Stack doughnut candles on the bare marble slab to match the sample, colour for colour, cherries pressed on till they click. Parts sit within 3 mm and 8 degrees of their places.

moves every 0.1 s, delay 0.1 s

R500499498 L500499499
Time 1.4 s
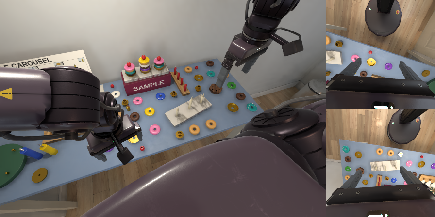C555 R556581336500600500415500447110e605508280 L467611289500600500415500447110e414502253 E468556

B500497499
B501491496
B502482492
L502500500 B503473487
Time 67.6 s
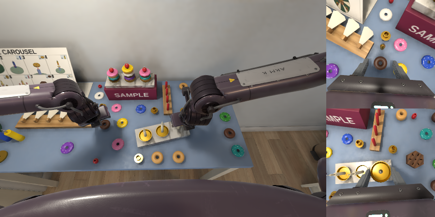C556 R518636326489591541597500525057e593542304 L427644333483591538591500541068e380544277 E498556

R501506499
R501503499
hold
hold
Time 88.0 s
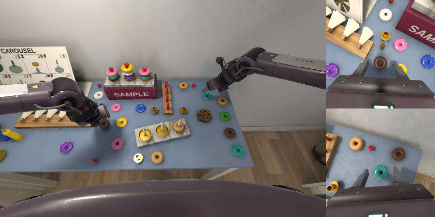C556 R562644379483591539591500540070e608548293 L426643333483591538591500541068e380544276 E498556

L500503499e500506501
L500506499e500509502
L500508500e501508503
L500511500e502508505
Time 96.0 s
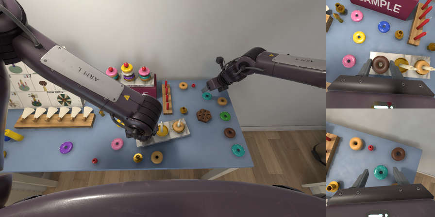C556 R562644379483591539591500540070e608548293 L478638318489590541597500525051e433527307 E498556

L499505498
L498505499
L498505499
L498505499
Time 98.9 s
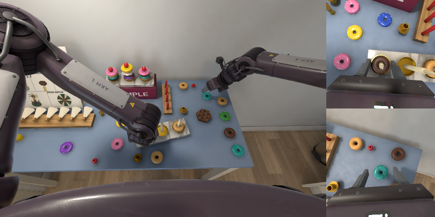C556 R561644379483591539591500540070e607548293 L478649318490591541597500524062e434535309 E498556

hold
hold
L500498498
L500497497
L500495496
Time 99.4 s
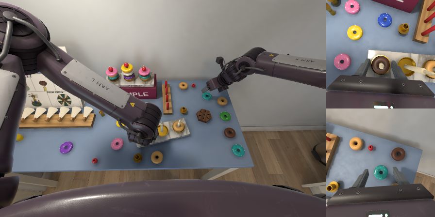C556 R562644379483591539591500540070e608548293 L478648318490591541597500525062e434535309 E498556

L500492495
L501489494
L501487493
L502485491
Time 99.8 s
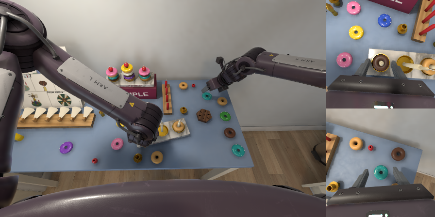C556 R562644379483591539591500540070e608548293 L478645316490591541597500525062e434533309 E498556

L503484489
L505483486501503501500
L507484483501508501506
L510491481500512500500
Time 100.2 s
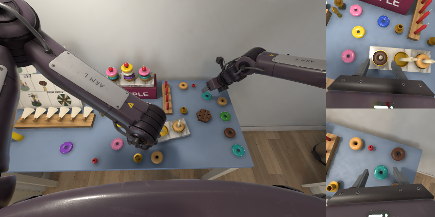C556 R562644379483591539591500540070e608548293 L480638312490590542597500523062e436529308 E498556

L513499481500515500500
L513505481500517500500
L513509482500518500500
L511511483500517500500e507506502
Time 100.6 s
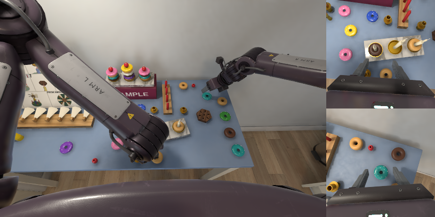C556 R561644379483591539591500540070e608548293 L485637304499590543600500501068e440528308 E498556

L510512484500515500500
L509511485500512500500
L508510487499509500500
L505509490500505500500
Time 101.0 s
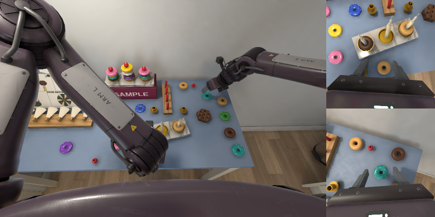C556 R561644379483591539591500540070e608548293 L490642297509590542598501478068e445532309 E498556

L503507492500503500500
L502505493
L501503496
L501501497
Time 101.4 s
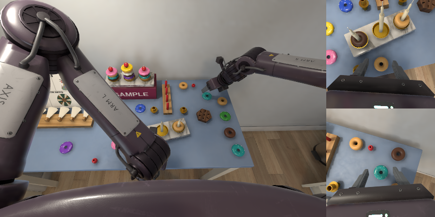C556 R561644379483591539591500540070e607548293 L492645294511591541596501473068e448535309 E498556

L500500498
hold
hold
L499500499
L499502499
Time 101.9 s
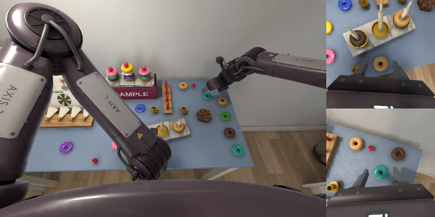C556 R561644379483591539591500540070e607548293 L493646293511591541596501473068e449536309 E498556

L500506498500500499500
L500509498
L500512499
L500514499
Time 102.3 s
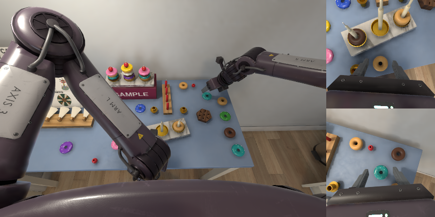C556 R561644379483591539591500540070e607548293 L493649293511591540596500473068e449538310 E498556

L500513498500500499500
L500510498
L499506498
L499503499
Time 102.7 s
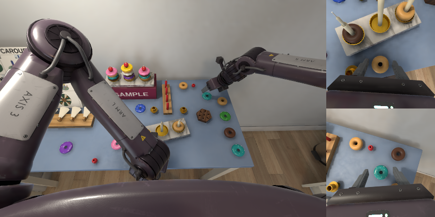C556 R561644379483591539591500540070e607548293 L493654293512591541596499473068e450542310 E498556

L500502499
hold
hold
L499499499500500500496
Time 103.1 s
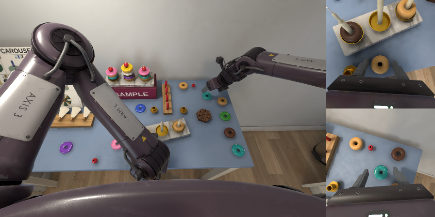C556 R561644379483591539591500540070e607548293 L493655293512591540596499473068e450543310 E498556

hold
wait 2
L499499499500500500496
hold
L499499498500500500496
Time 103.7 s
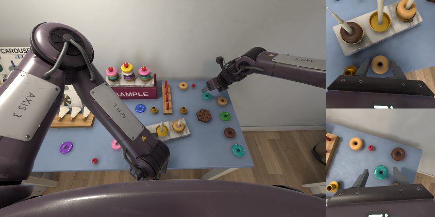C556 R561644379483591539591500540070e607548293 L493655293512591540596499473060e450543311 E498556

hold
L500500499501500500496
hold
L499500499500500500496
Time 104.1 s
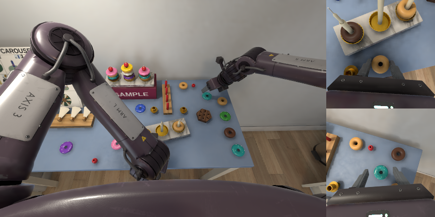C556 R561644379483591539591500540070e608548293 L493655293512591541596500473052e450543310 E498556

hold
hold
hold
L499498499
L499496499
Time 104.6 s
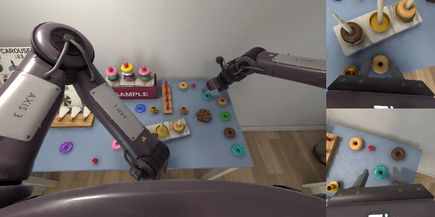C556 R561644379483591539591500540070e607548293 L493655293512591541596500473051e450543311 E498556

L499491500
L499487501
L499483502e493483498
L499479504500498500500
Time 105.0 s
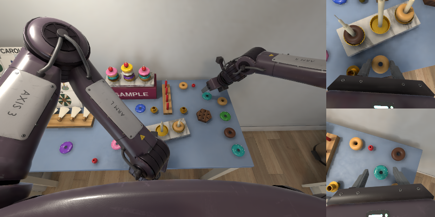C556 R561644379483591539591500540070e607548293 L493652294512591541596500473051e449541310 E498556

L499475506500495500500
L500472508500492500500
L501471510500488500500
L502471512501485500500e500479494
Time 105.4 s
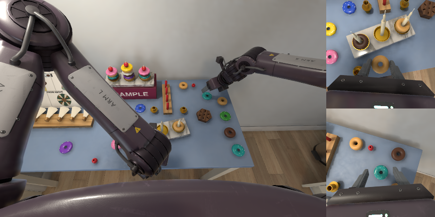C556 R561644379483591539591500540070e608548293 L493641297509591541598499479051e446532309 E498556

L503470513501484500500e506470490
L503470513500484500500e509462485
L503473516500484501500e506465484
L503476520500485500500e499479489
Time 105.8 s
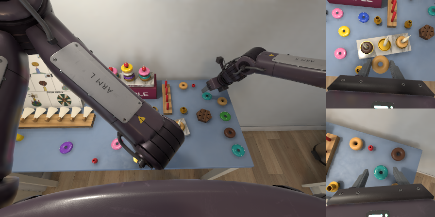C556 R561644379483591539591500540070e607548293 L494629303499591542600500503051e448519304 E498556

L504482523500487500500
L503489526500490500500
L503496524500494500500
L503500521
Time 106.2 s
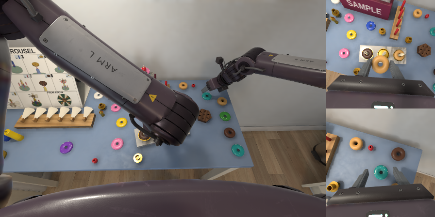C556 R561644379483591539591500540070e607548293 L496621313490591541597500523051e448513301 E498556

L502503516
L500504512
L499502508
L499501504
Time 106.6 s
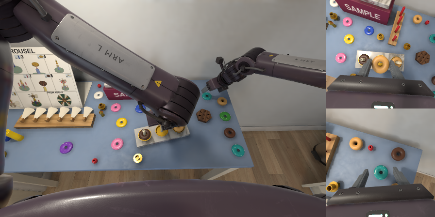C556 R561644379483591539591500540070e607548293 L497622321489591541597500525051e447515302 E498556

hold
hold
hold
L500501499
L500504498
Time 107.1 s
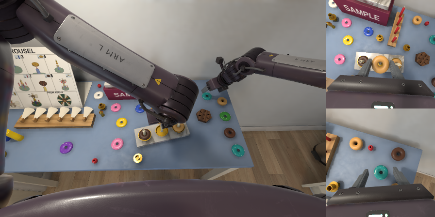C556 R561644379483591539591500540070e607548293 L497623322489591541597500525051e447515302 E498556

L500508498
L500510499
L499512499
L498513499
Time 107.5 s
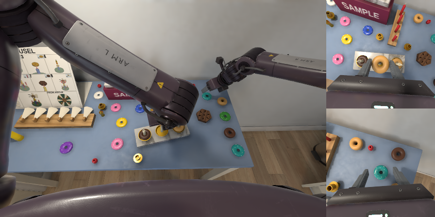C556 R561644379483591539591500540070e607548293 L498626322489591541597500525051e448518303 E498556

L499511498
L500507499
L499504499
hold
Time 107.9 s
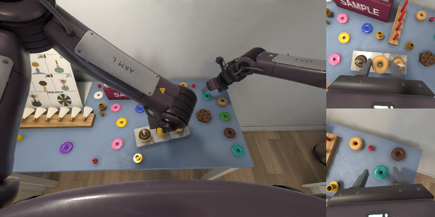C556 R561644379483591539591500540070e607548293 L498631322489591541597500524051e450521305 E498556

hold
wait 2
L499500498
L499502498e503500499
L498503498
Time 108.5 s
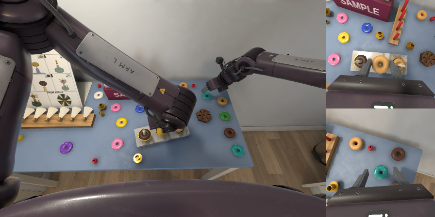C556 R561644379483591539591500540070e607548293 L498632322490591541597500525051e450521305 E498556

L498504499
L499505499
L499505499
L499505499
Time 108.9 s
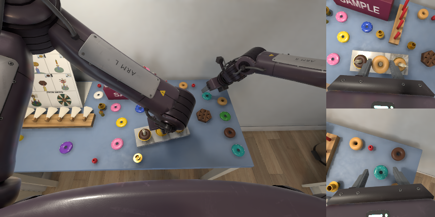C556 R561644379483591539591500540070e607548293 L497633322490591541597500525051e451521305 E498556

L499505499
L499504499
L499504499
L499505499
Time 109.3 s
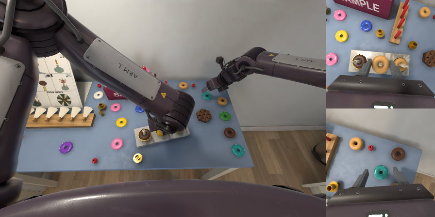C556 R561644379483591539591500540070e607548293 L497636322490591541597500525051e451523305 E498556

L499505499
L499505499
L499505499
L499504498
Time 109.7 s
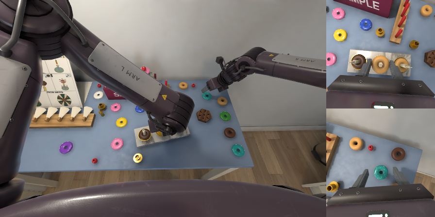C556 R561644379483591539591500540070e607548293 L497638322489591541597500524051e452525306 E498556

L499504498
L500505499
L499505499
L499505499
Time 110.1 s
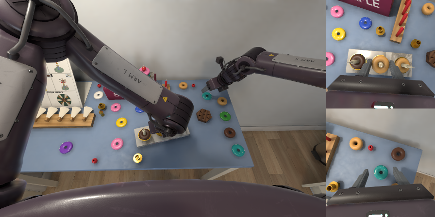C556 R561644379483591539591500540070e607548293 L497640322489591541597500525051e453526306 E498556

L499505499
L499504499
L499504499
L499504499
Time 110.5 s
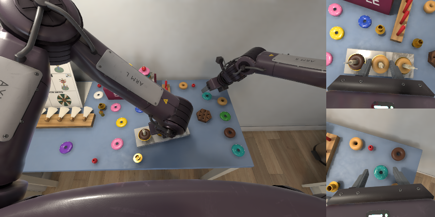C556 R561644379483591539591500540070e607548293 L497643322490591541597500525051e454528307 E498556

L499504499
L499504499
L499504499
L499505499
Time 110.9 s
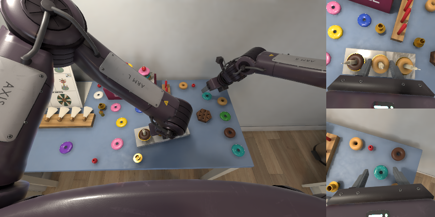C556 R561644379483591539591500540070e607548293 L497645322489591541597500525051e454530307 E498556

L499505499e497511503
L499504499e494513504
L499502499e496510503
L499502500
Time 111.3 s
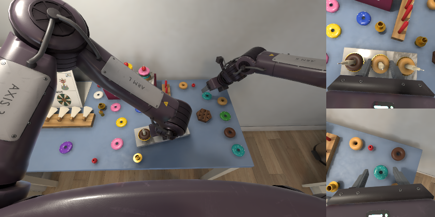C556 R561644379483591539591500540070e607548293 L497647322489591541597500524051e453533308 E498556

hold
L499501499
L499501499
L499501499
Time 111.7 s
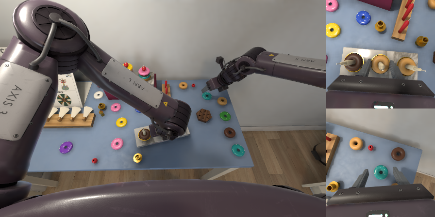C556 R561644379483591539591500540070e607548293 L497648322490591541597500525051e453535309 E498556

hold
L499500499
hold
hold
hold
L499499499500500500514
L499499499500500500511
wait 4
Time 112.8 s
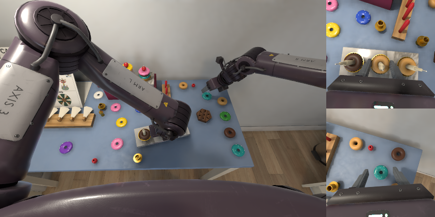C556 R561644379483591539591500540070e607548293 L497648322489591541597500524051e453535309 E498556

hold
hold
L499498498
L499496498
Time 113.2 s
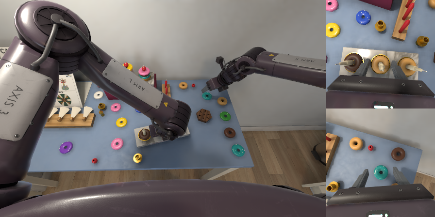C556 R561644379483591539591500540070e607548293 L497648322489591541597500525062e453535309 E498556

L499491498
L499485498
L500479498
L500473497
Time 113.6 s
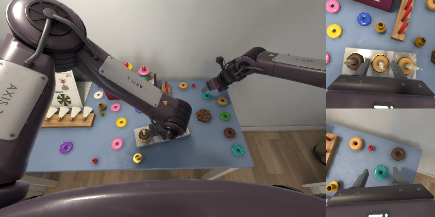C556 R561644379483591539591500540070e607548293 L497645322489591541597500524062e452532308 E498556

L499467496
L497462495
L488462497
L475467498e471474490
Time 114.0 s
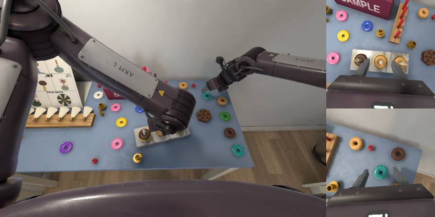C556 R561644379483591539591500540070e607548293 L497631321490591541597500524062e447524306 E498556

L464479500e466476488
L456494503e461487490
L453505504e457499492
L453508504e456504491
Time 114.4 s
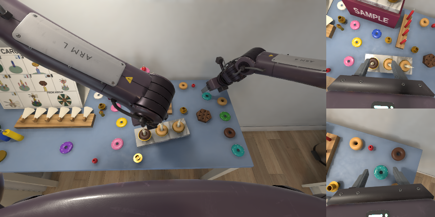C556 R561644379483591539591500541070e607548293 L483622321490591541597500524062e432515302 E498556

L453510502e456506488
L452511499e450514486
L453511498500500500508e440529483
L453512497e438536475
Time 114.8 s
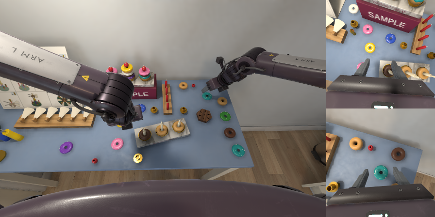C556 R562644379483591539591500540070e608548293 L462626323490591541597500524062e412518296 E498556

L452513496e440539466
L453513496e443543456
L454513495e449543447
L455513492e458539440
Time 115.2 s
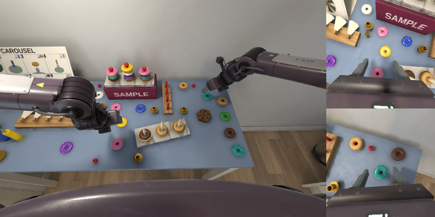C556 R562644379483591539591500540070e608548293 L443632322490591541597500524070e385534281 E498556

L456512490e468530437
L457512487e477524435
L457511485
L458509482
